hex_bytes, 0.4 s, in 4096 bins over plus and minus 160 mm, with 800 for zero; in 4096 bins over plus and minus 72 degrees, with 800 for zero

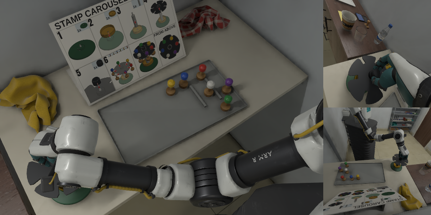R -259 720 271, 0 100 -1, -95 0 32, 21, tips 15 29 124, 24 64 125, 6 66 125, -10 42 57, -21 41 52. Base. Camera 885, 1 85 52, 100 -2 0

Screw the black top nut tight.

7F8807826802801D0FEFB8008008008008008008008008007FF80E7F3800800800800800800
